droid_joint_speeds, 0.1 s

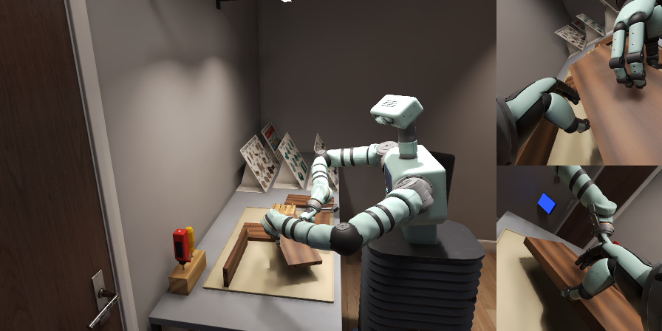R joints 83 37 -86 114 29 -42 90, 427 109 114, 11 40 -91, 56 73 39, 48, tips 13 7 105, 18 68 105, 4 68 105. L joints 66 61 -62 89 132 -54 -19, 532 147 105, -15 -26 -95, -48 86 -16, 39, tips 7 -17 103, 13 -70 105, 3 -68 105. Torso joints 230. Base. Camera 349 1390 821, 21 -93 -31, -98 -21 -4

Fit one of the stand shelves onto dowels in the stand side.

[0.57, 0.21, -0.35, -0.05, 0.39, 0.24, -0.49, 0.59, 0.000, 0.000, 0.000, 0.000, 0.000, 0.000, 0.000, 0.000, 0.000, -0.27, -0.03, 0.32, 0.06, -0.04, 0.58, -0.22, 0.45, -0.004, 0.014, -0.001, -0.002, -0.009, 0.001, 0.000, 0.000, 0.000, -0.001, 0.000, 0.000, 0.00]
